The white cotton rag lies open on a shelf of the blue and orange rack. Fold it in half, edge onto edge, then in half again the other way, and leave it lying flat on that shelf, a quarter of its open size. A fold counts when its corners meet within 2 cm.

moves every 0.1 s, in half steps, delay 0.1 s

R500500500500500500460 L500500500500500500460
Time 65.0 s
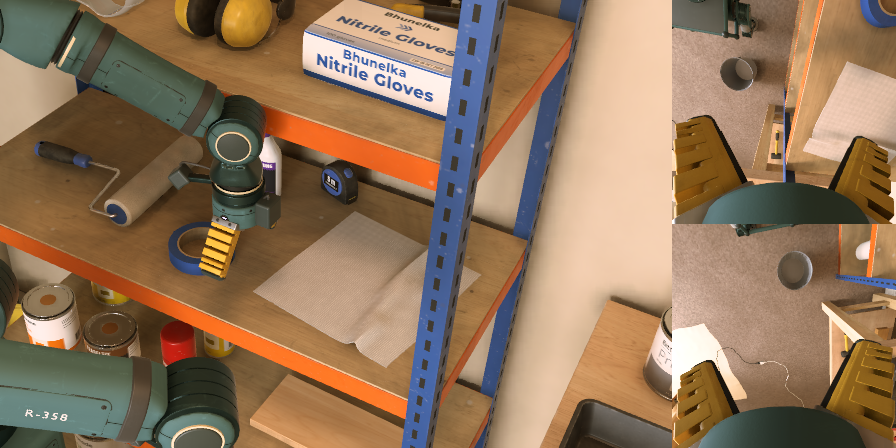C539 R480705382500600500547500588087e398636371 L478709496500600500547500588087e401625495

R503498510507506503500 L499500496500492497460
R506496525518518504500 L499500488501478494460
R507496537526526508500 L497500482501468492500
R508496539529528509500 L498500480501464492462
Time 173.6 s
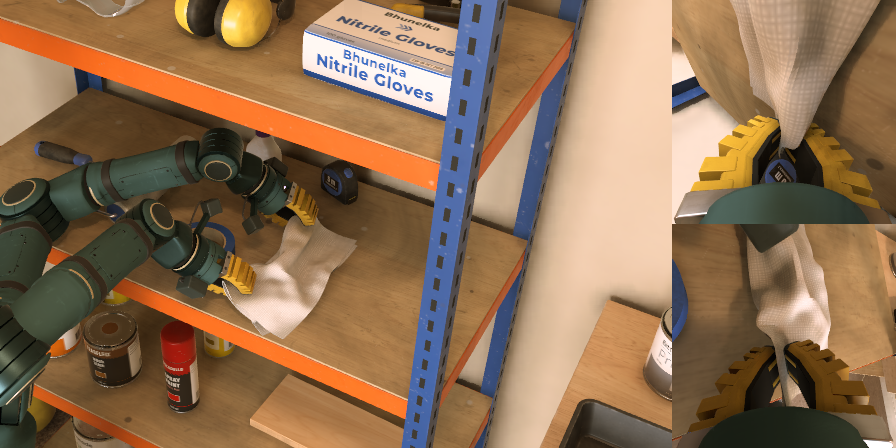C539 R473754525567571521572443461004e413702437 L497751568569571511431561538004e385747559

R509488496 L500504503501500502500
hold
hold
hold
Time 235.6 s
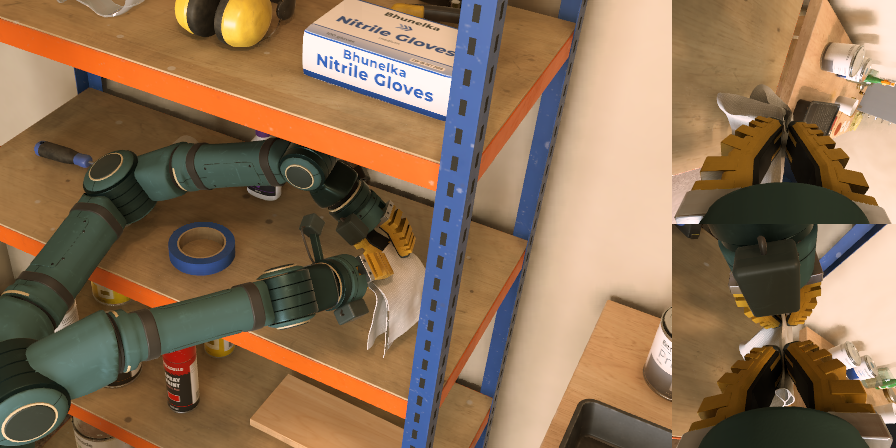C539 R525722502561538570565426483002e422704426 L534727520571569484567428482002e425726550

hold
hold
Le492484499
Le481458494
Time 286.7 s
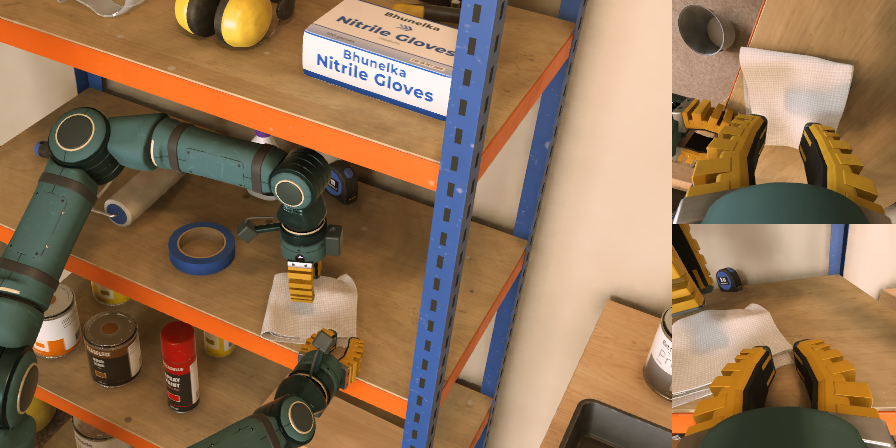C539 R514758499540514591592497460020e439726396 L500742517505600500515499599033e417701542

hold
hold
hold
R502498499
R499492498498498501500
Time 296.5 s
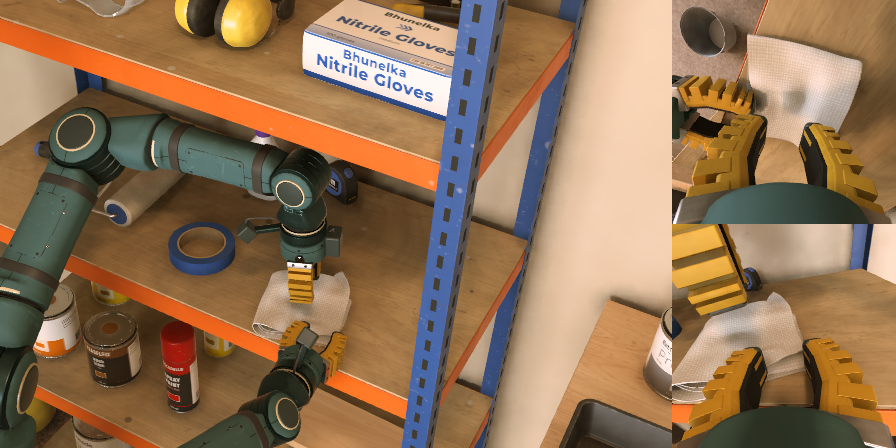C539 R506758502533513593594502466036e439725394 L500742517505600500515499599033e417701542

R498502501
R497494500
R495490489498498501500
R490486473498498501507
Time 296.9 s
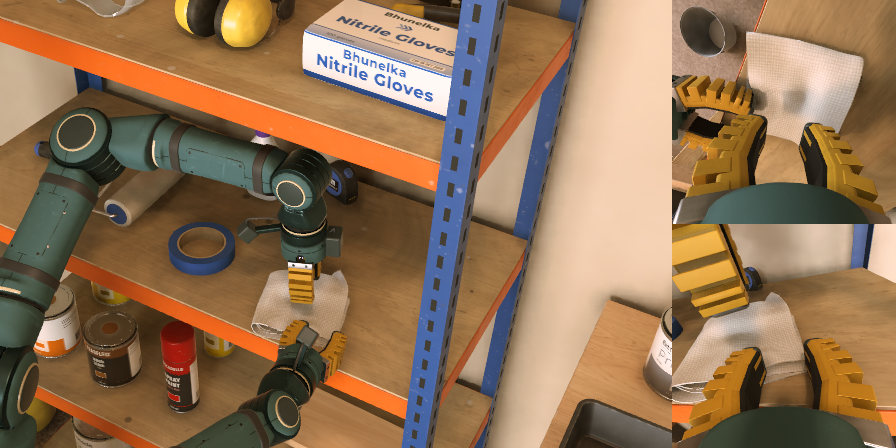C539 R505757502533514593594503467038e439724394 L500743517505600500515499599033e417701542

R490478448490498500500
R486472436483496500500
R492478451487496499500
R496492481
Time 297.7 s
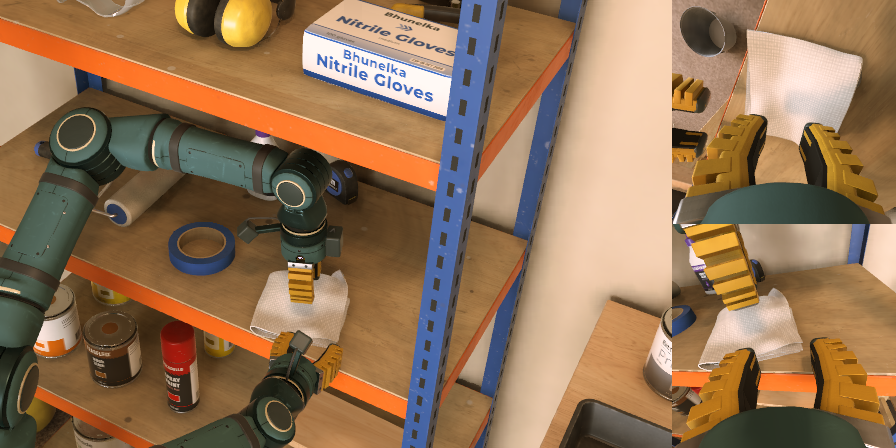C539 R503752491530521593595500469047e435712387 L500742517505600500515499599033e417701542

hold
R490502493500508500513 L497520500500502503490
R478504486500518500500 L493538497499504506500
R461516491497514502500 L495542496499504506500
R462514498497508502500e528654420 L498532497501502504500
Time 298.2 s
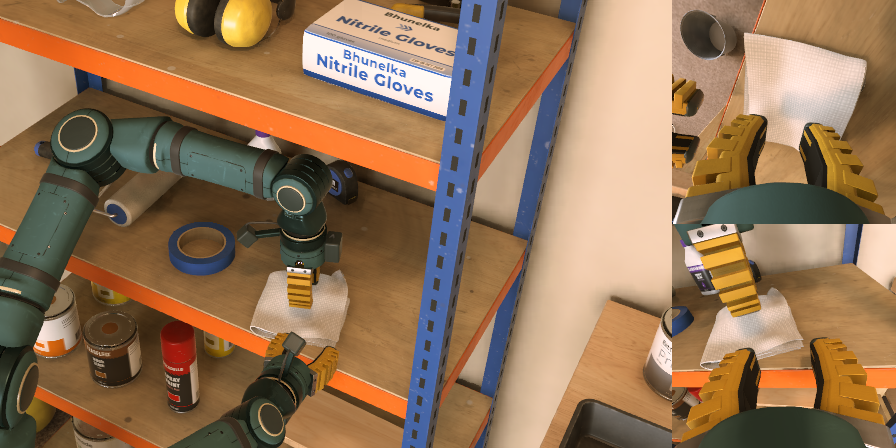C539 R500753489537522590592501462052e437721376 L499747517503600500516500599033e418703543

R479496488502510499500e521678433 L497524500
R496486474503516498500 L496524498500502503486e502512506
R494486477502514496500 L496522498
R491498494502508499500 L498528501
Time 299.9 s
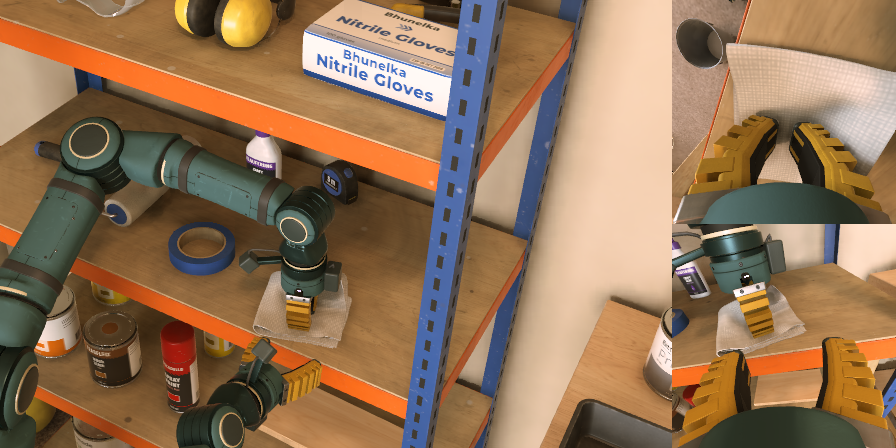C539 R495753486546521586588500452062e439750366 L500759517500600500519500598014e420707545

L517506513500538500500e516526508
L515506511500540500500e516524505
L515506511500542500500
L514506512500540500500
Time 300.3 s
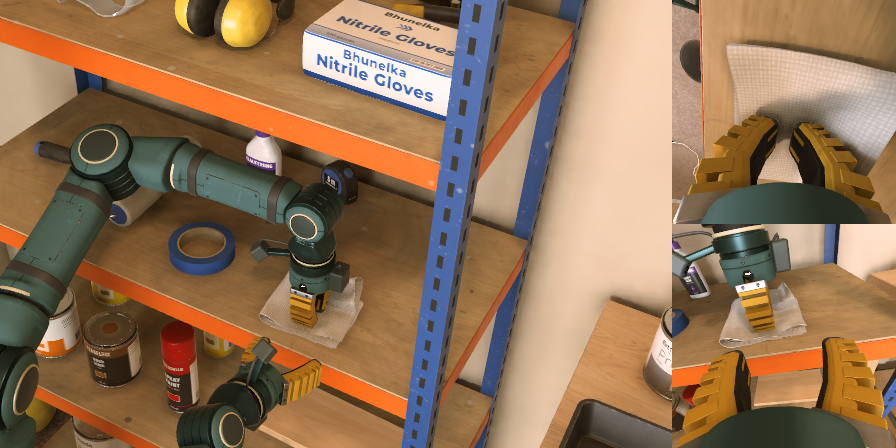C539 R495753486546521586588500452062e439750366 L503759519500600500545500589014e424712546

L515506514500542500500
L514506512500542500500
L510506507500542500500e511520505
L505506504500542500500e506518505
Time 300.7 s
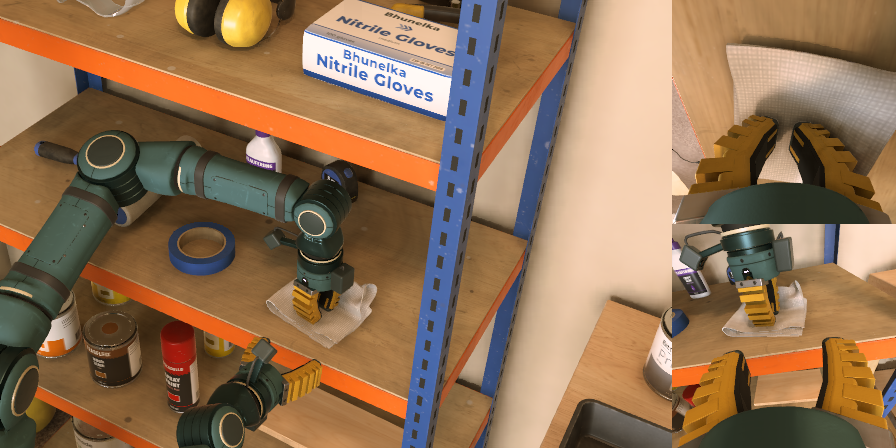C539 R495753486546521586588500452062e439750366 L506759521499600499569501573014e426715546

L501506502500542500500
L500506503502540499500
L501506502502542499500
L501506502500542500500e504518505
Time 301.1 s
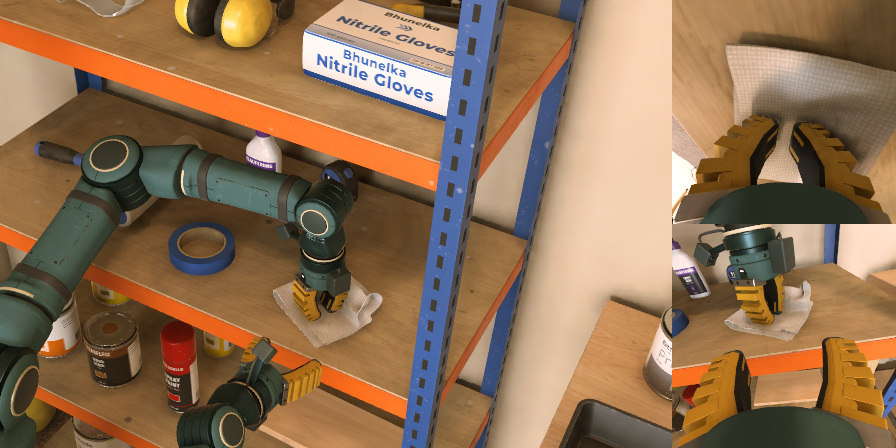C539 R495753486546521586588500452062e439750366 L506759521500600500585500553014e426716547

L500506500500542500500
L498506501500540500500
L498506501501540502500
L501506502501542502500
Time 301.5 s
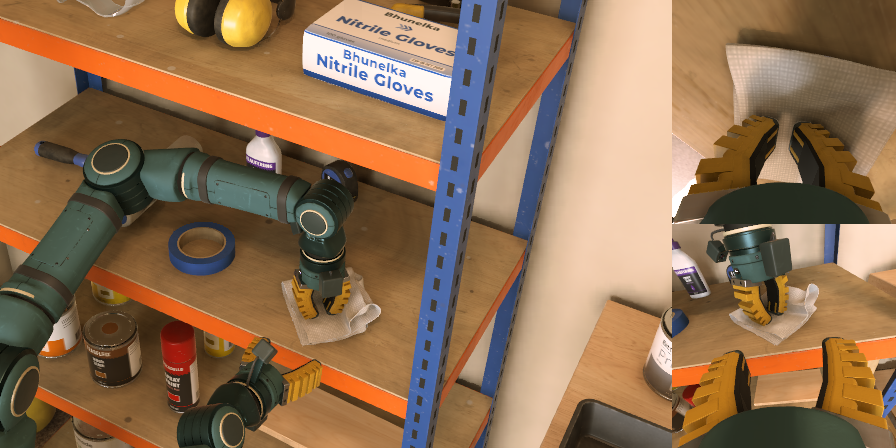C539 R495753486546521586588500452062e439750366 L506759521500600500597500523014e427719548

L501506502500542500500e504518505
L501506502500542500500
L498506501498542501500
L500506500500542500500
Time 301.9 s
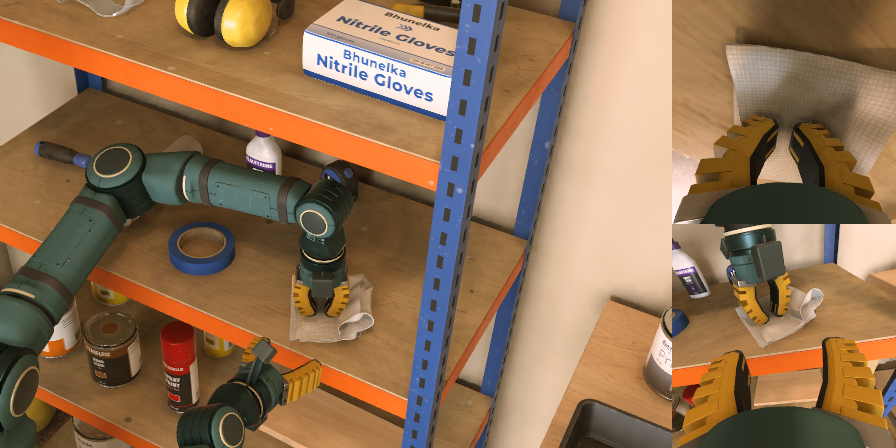C539 R495753486546521586588500452062e439750366 L506759521500600500600500494014e427721548

L498506501500542500500
L500506503500542500500e501514504
L501506502500540500500
L501506502500538500500
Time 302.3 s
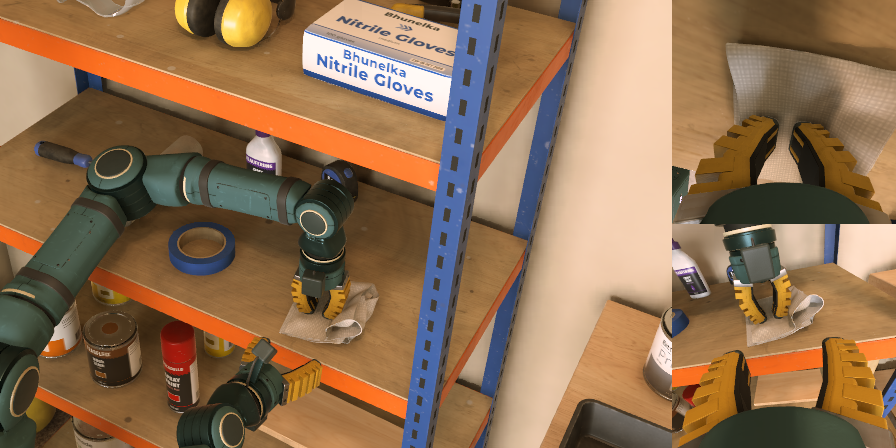C539 R495753486546521586588500452062e439750366 L506759521500600500594500466014e428723549

L500506500500526500500
hold
hold
L500506503
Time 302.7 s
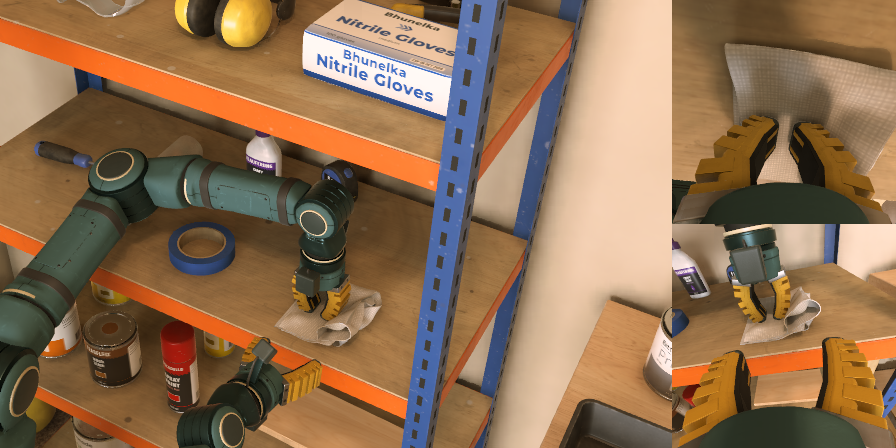C539 R495753486546521586588500452062e439750366 L506759521500600500588500453014e428724549

R499500506500500500466
R487504527502498499500
R474508549506498498500
R466510562509496499500
R469510560509498499500
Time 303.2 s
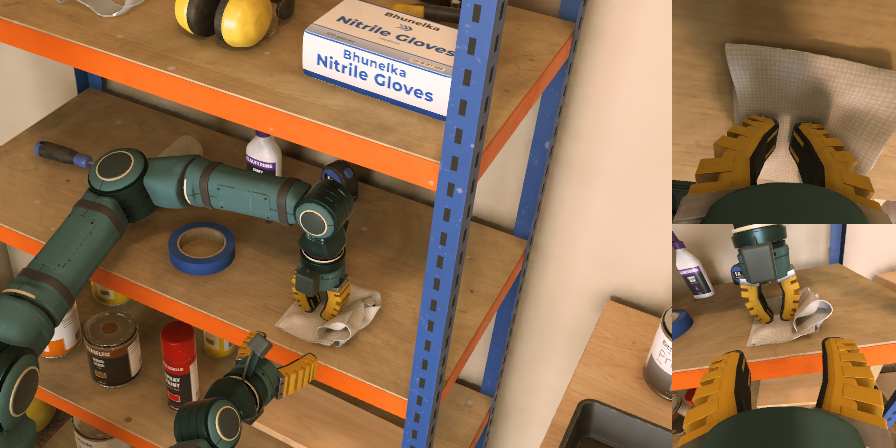C539 R492753491546519587588501453056e440754370 L506759521500600500588500453014e428724549

R474508556507498500500
R480510554504498499500e501526546
R490510547e503504538
R497510540502500499500e502500533
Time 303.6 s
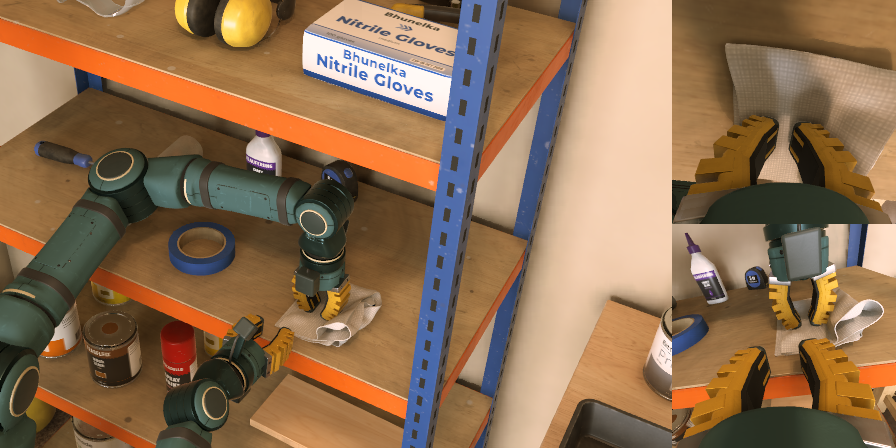C539 R486755504544515589589502455030e441762382 L506759521500600500588500453014e428724549

R499508523e502500523
hold
hold
hold
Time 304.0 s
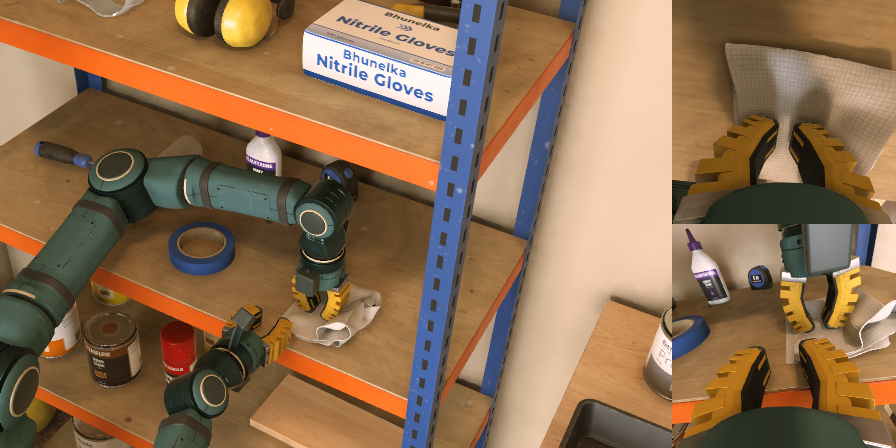C539 R486757508544514589589502455030e441762384 L506759521500600500588500453014e428724549

R501498509
R502498516501498502500
R505500521
R509502519
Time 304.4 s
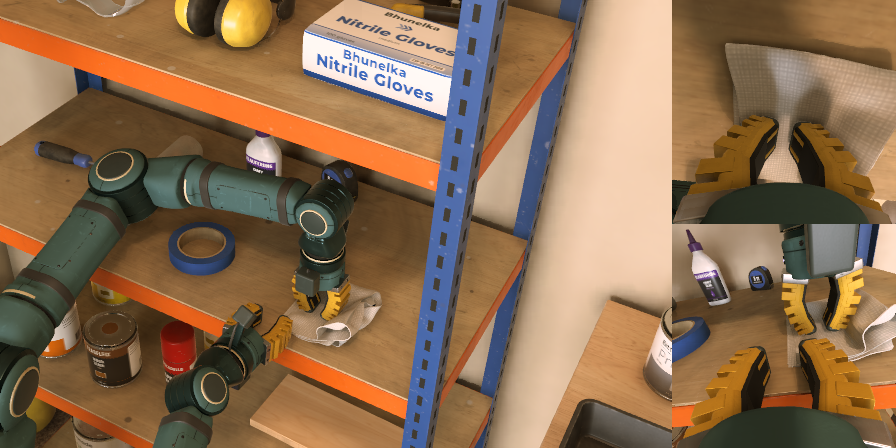C539 R486756510543514589590503456030e441761387 L506759521500600500588500453014e428724549

R507504513
R504508505
R501510502
R501510502
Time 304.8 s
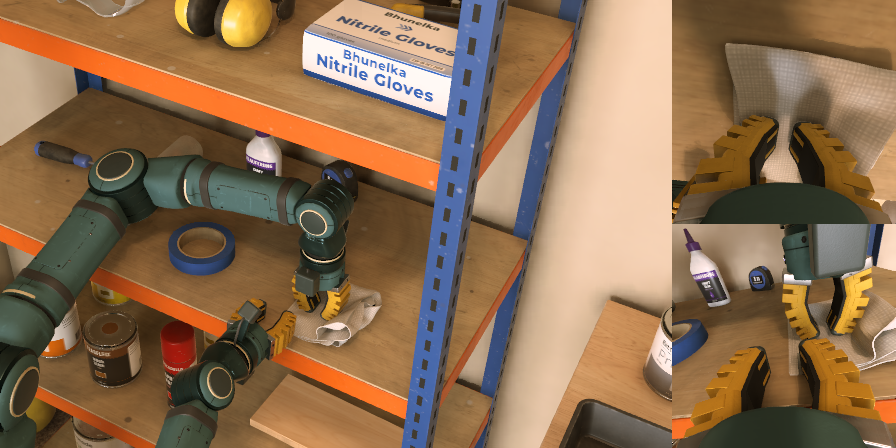C539 R487757512543514589590503456030e441761388 L506759521500600500588500453014e428724549

hold
hold
L500498503
L500488503e496478495
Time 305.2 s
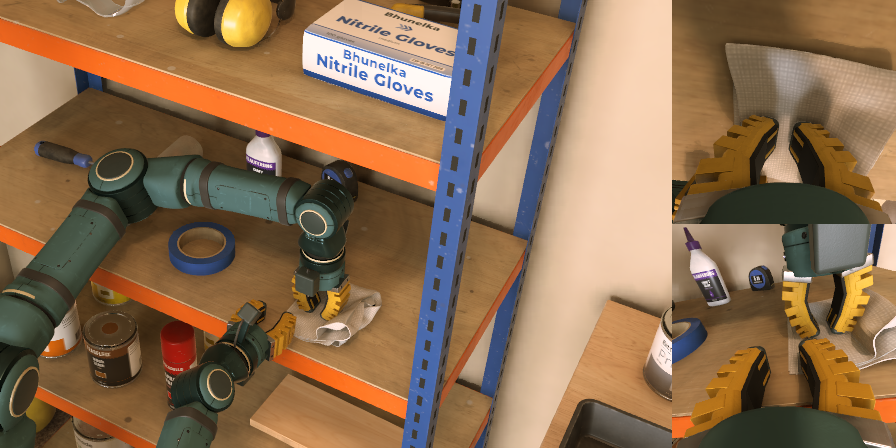C539 R487757512543513589590502456030e441761388 L506759521500600500588500453014e428723549

L500464503511500495500e488446487
L502440503520502490500
L513430501523502488500
R501500502500500500500 L500518500494498502500e502516506
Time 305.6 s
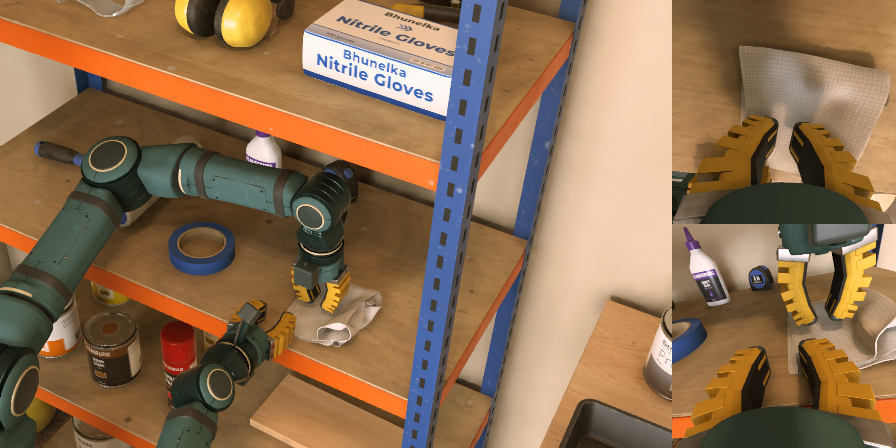C539 R487757512543513589590502456030e441761389 L506750522504600509588501452014e426712545

hold
hold
R499500498
hold
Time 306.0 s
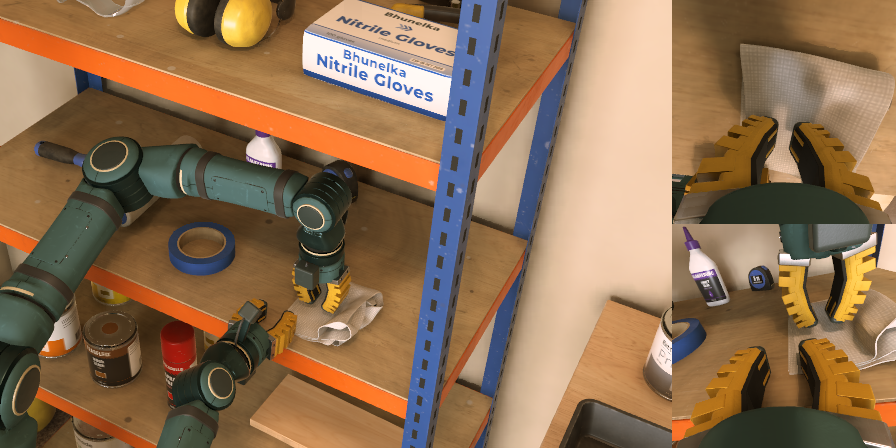C539 R487757512544513589590502456030e441761388 L506754522502600504588500453014e426717547

hold
L501496502503500500500
L510456497514502495500
L524418495525502487500
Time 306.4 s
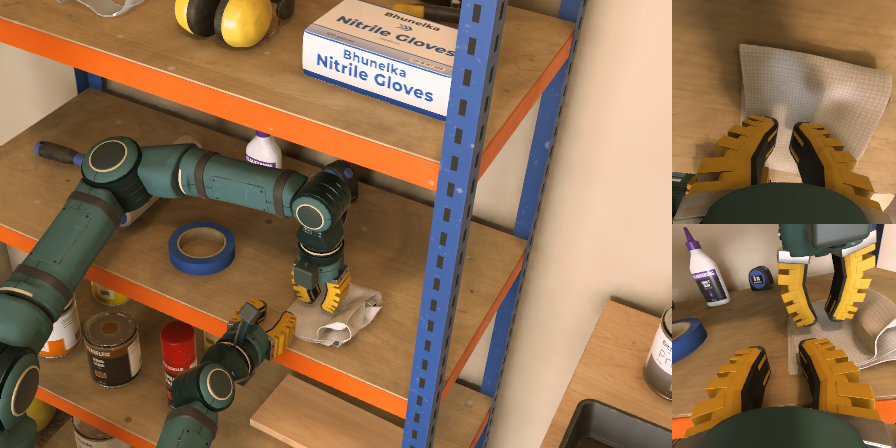C539 R487757512544513589590502456030e441761388 L506753522502600506588501453014e426715546

L536410491524502485500
L537436493517502490500e526466468
L528468497509500496500e521488482
hold
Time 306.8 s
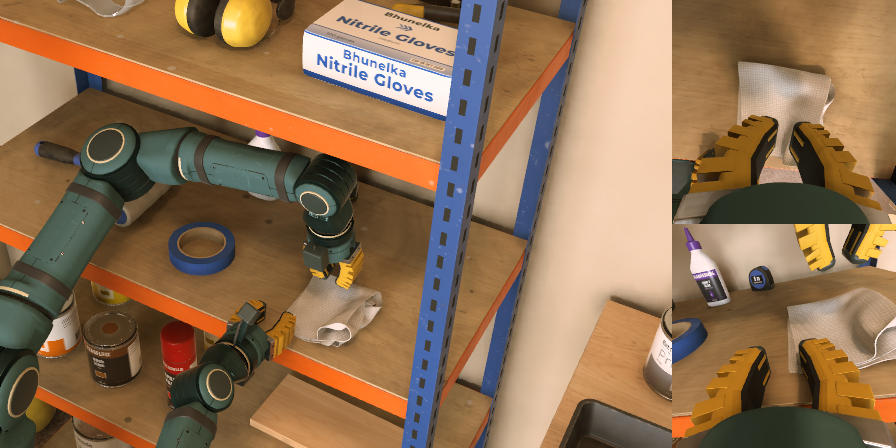C539 R487757512544513589590502456030e441762388 L513738520511597520587500452014e431706540

hold
hold
hold
hold
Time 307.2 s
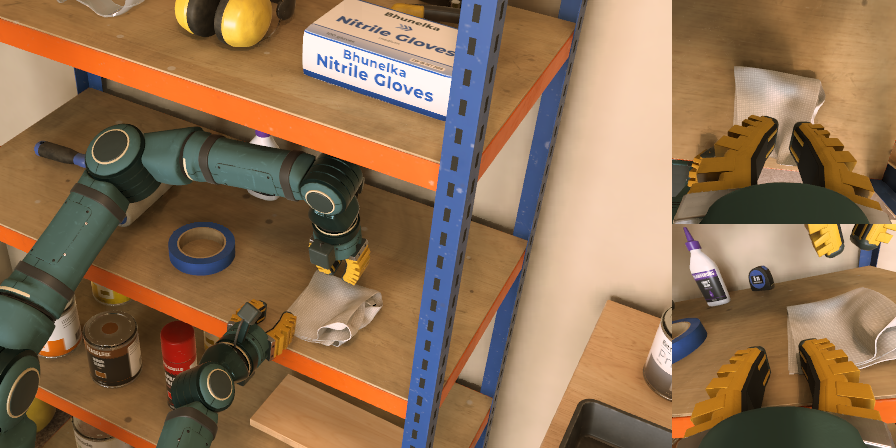C539 R487757512544513589590502456030e441761388 L513737520511597521588500452014e431706540

hold
hold
R500502500 L487518482492500503494
R500504500 L474534467487500507500
L474542464487500507500
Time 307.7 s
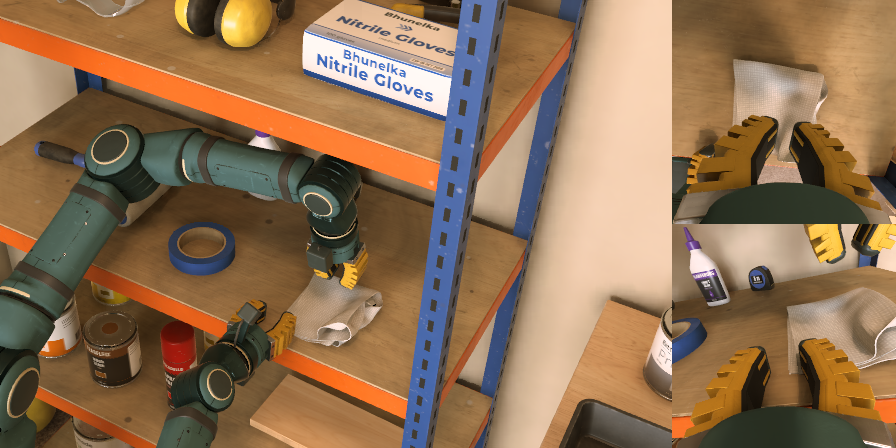C539 R487757512544513589590502456030e441761388 L512739518510598518588500452014e430707540

L484542467489500505500
L496542474
L504540478e514522505
L514534478
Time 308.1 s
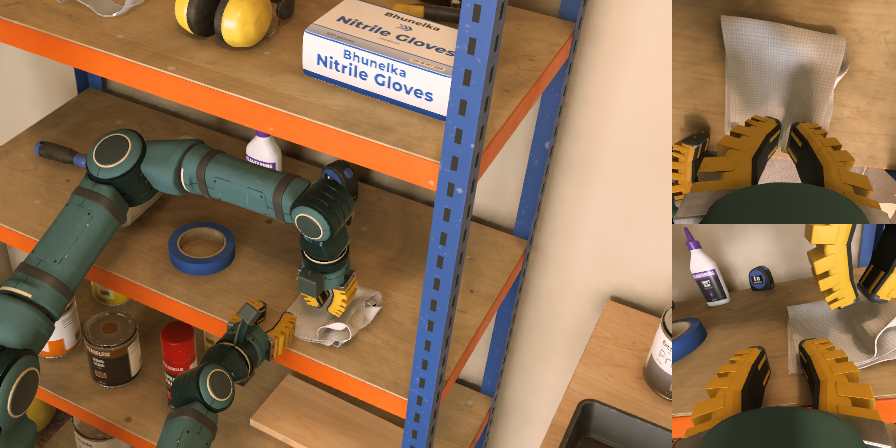C539 R487757512544513589590502456030e441762388 L509748512507599512588500452009e430710542

L522530476
L528524474
L531522475
L529518479
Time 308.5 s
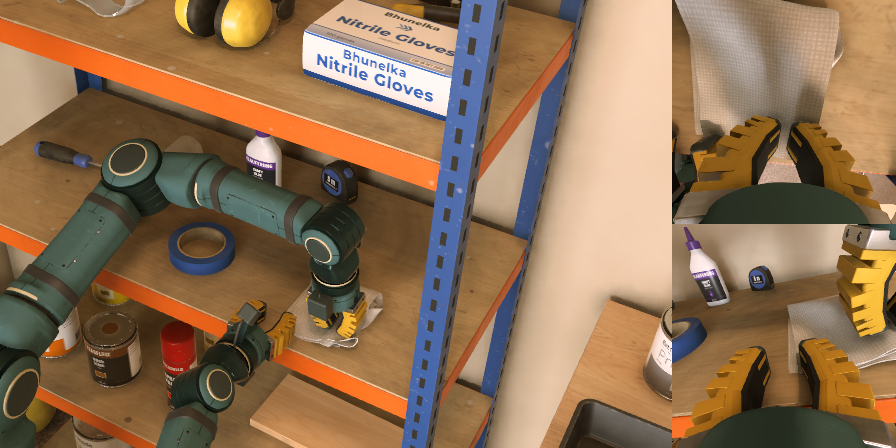C539 R487757512544513589590502456030e441762388 L514754507507599512588500452009e435714541

L526518481
L518514487500500500497
L511512492500500500506
L508496497e506506498
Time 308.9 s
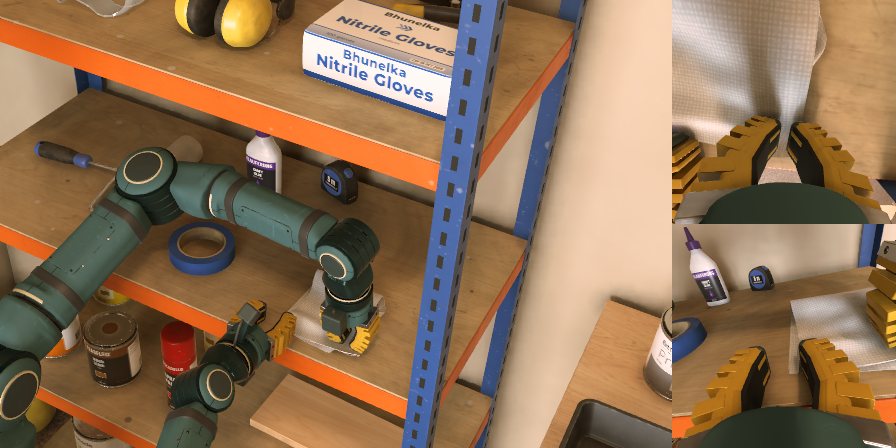C539 R487757512544513589590502456030e441762388 L518757503507599512588500452009e441715538

L507478503e502498496
L507456517e498486494
L511440532e494476492
L514438554e494478495
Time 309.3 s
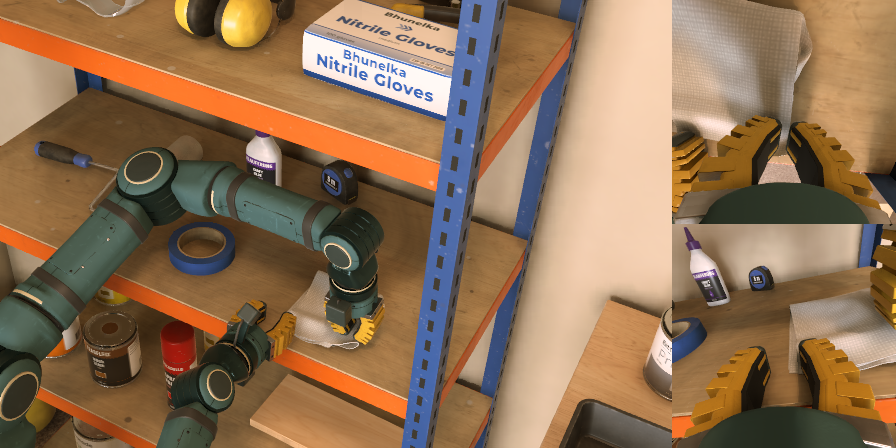C539 R487757512544513589590502456030e441762388 L520751505507599512588500452008e442715537

L516448563e493486497
R500500500500500500500 L500502497
hold
hold
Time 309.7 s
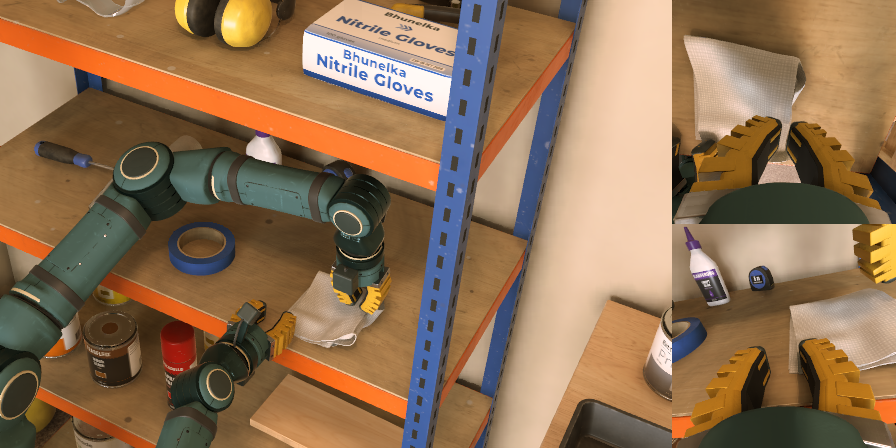C539 R487757512544513589590502456030e441762388 L521747509507599513588500452008e441712536

hold
hold
hold
R501502502 L505486524
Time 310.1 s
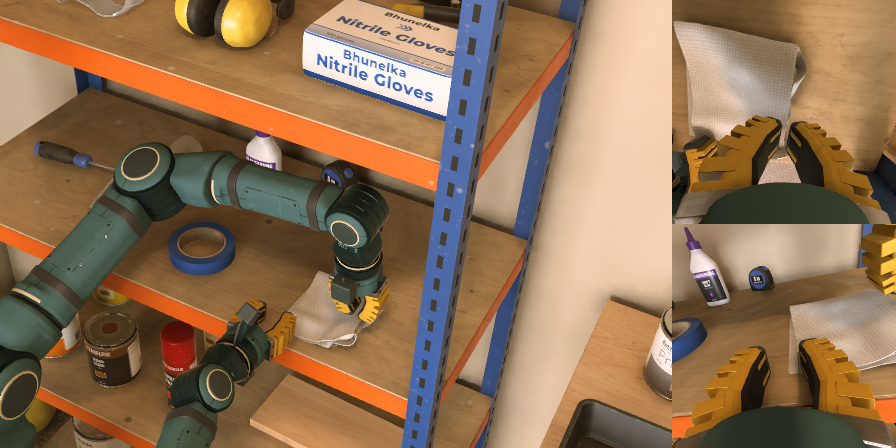C539 R487757512544513589590502456030e441762388 L521746509507599512588500452008e441712537

R501504502 L507474544
L505478538
hold
R500504500500500503500 L501500502500500500500
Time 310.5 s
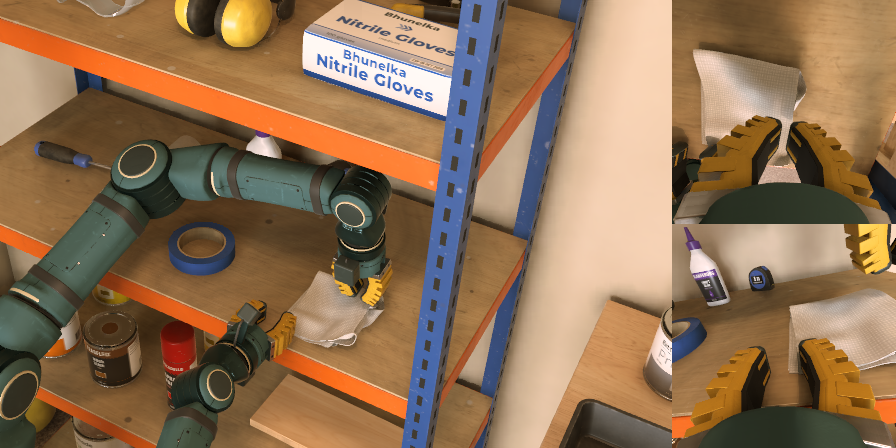C539 R487757512544513589590502456030e441762388 L522743515507599512588500452008e440711536

hold
hold
L514510519
L528518539e517522500
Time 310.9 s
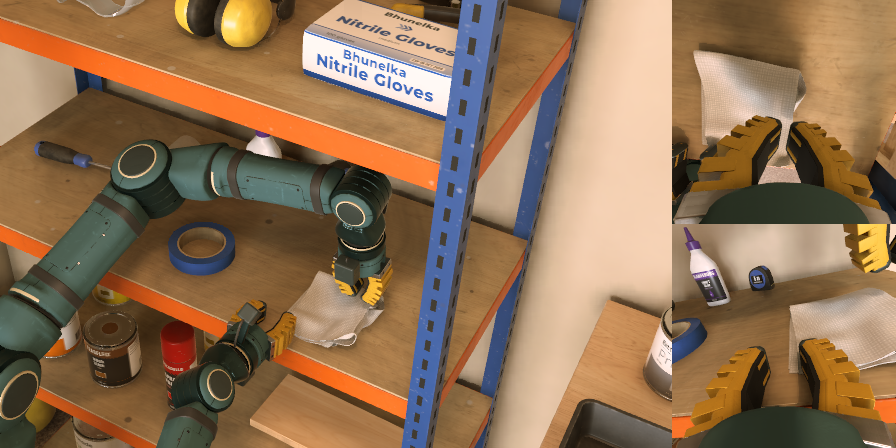C539 R487757512543513589590502456030e441761388 L522743515507599512588500452008e440711537

L538526552e523528498
L535528549e520526498
L522536534e511522502
L509546516e501524509
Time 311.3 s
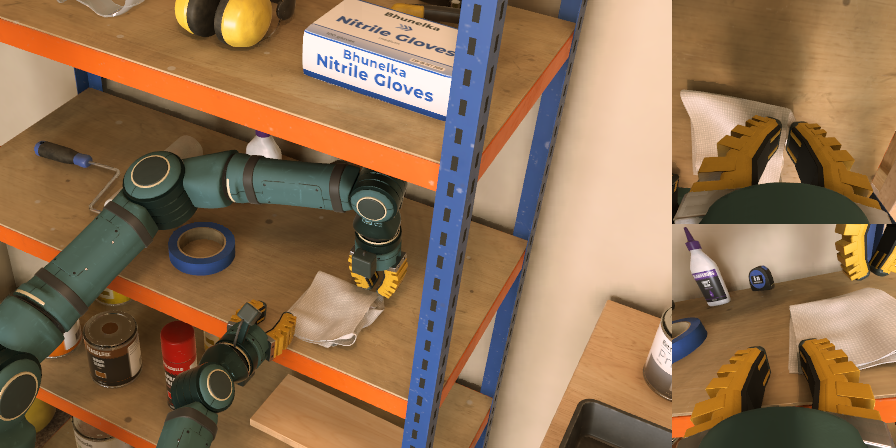C539 R487757512543513589590502456030e441761388 L529749525506599511588500452008e445717536

L502546506
L501536502
L500524500500500500505
L500514500500500500514
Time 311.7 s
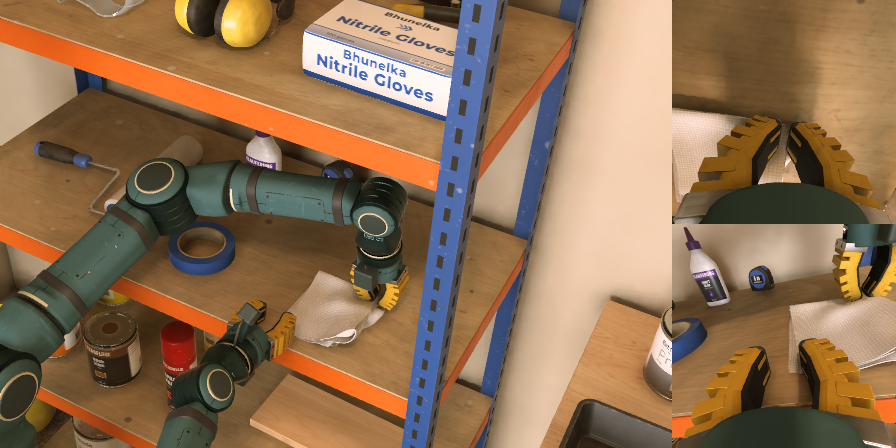C539 R487757512543513589590502456030e441761388 L529756526507599512588500452008e445720538

L500494500
L500476497
L494458485
L486452471500500500485e497476492
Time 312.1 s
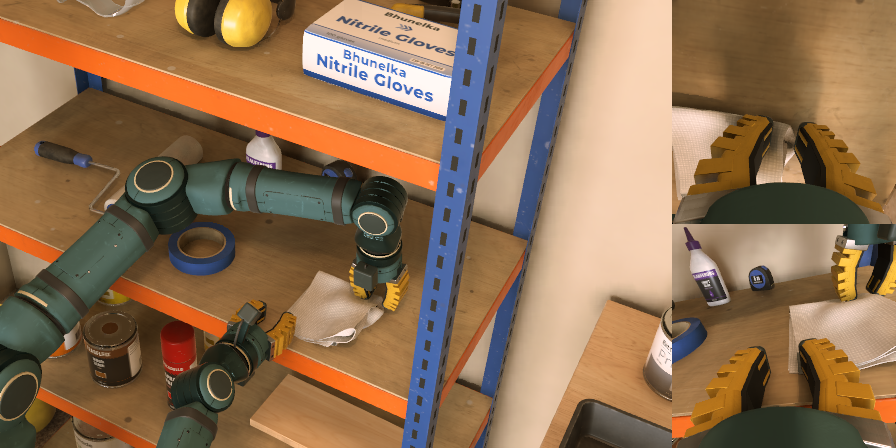C539 R487757512543513589590502456030e441761388 L529753525507599512588500452024e444718537

L478464452e493482497
L473490443
L478518456
L490538480
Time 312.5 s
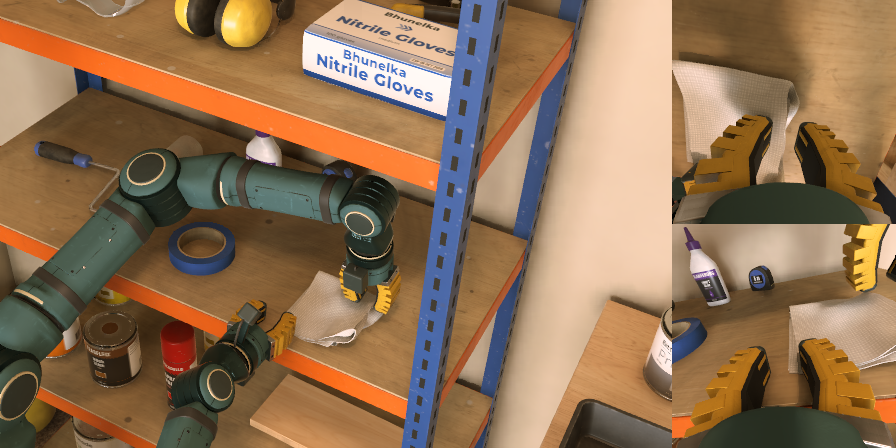C539 R487757512543513589590502456030e441761388 L525749516507599512588500452022e443715537

L498542497
L500536500
L500524500
L502514499
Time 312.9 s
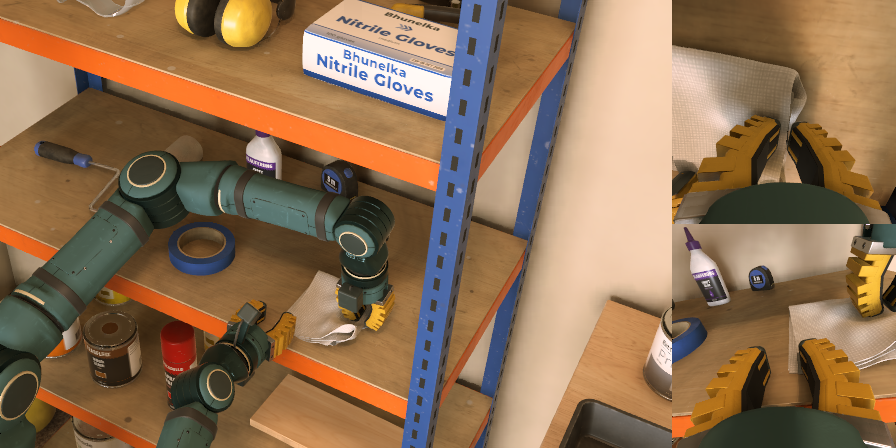C539 R487757512543513589590502456030e441761388 L524757514507599512588500452010e442717539

L500496500
L499476498500500500505e500494497
L497460490e503488493
L495460476
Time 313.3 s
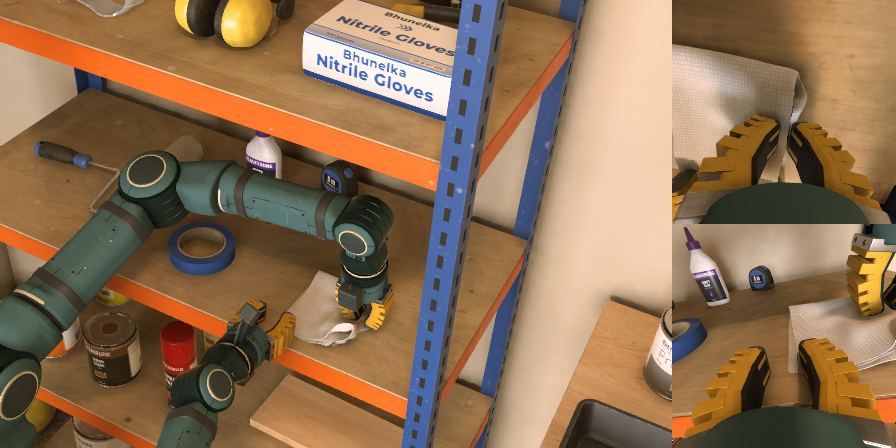C539 R487757512543513589590502456030e441761388 L524754514507599512588500452010e442717538

L491478464
L488504457500500500494
L485522459
L485528462
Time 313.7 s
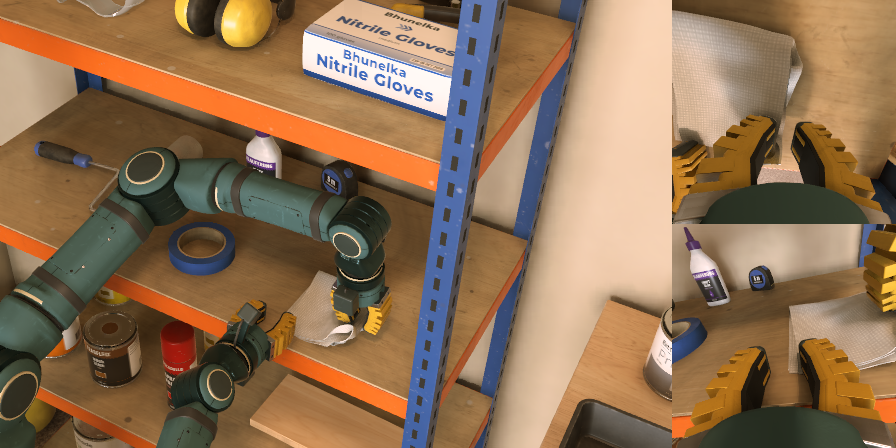C539 R487757512543513589590502456030e441761388 L522751507507599512588500452018e443714537

L483526466500500500504
L484524467e502512503
L487518475
L491514481498500501514
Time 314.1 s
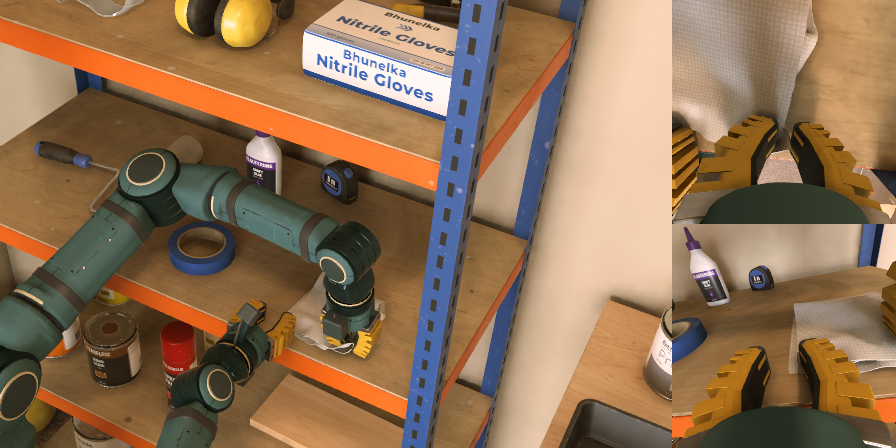C539 R487757512543513589590502456030e441762388 L518757499507599512588500452014e443716537

L493496487
L495478494500500500487
L502456503500500500500
L509440516
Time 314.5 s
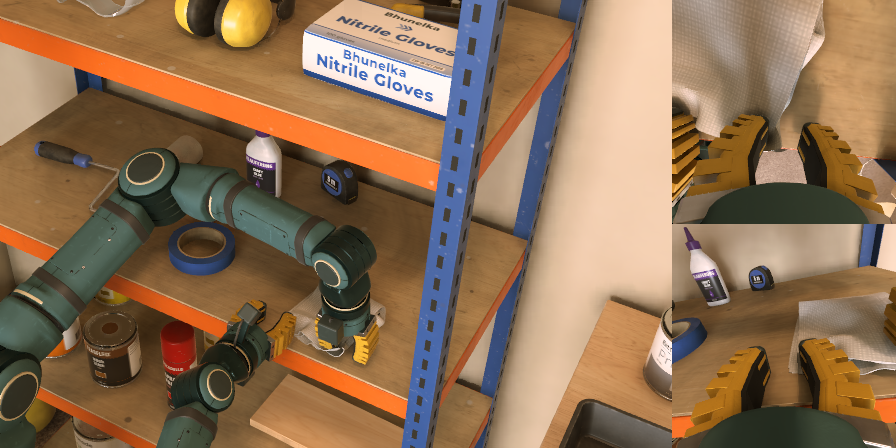C539 R487757512543513589590502456030e441761388 L517754497507599512588500452030e443715537

L518434541
L524440567e487466489
R501504502 L523456590
L517470594
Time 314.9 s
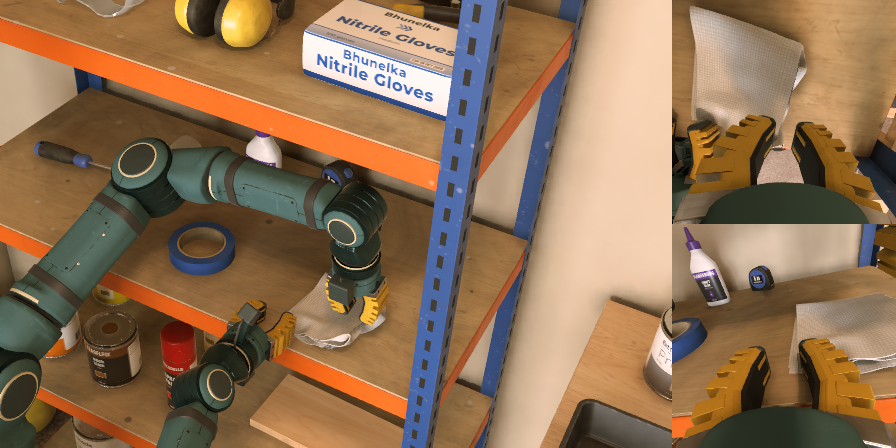C539 R487757512543513589590502456030e441761388 L521740510507599512588500452019e440707534

L509488563
hold
hold
L500500500
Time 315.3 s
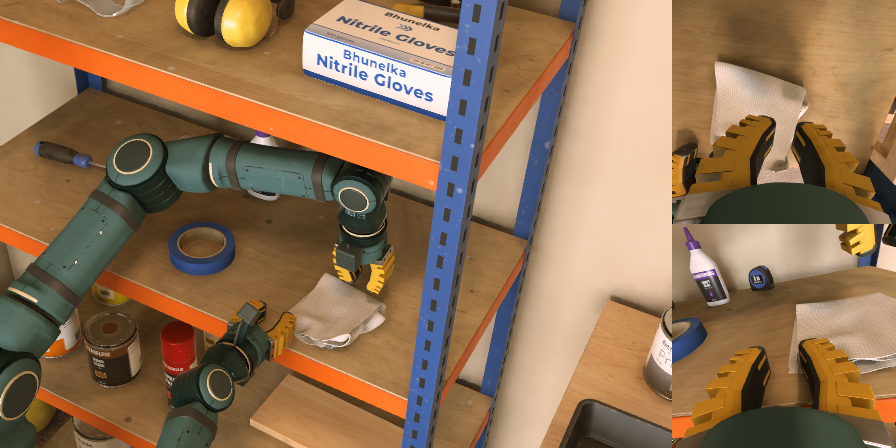C539 R487757512543513589590502456030e441761388 L522739518507599512588500452019e439707535

hold
R500498500
R500492500
R500482500
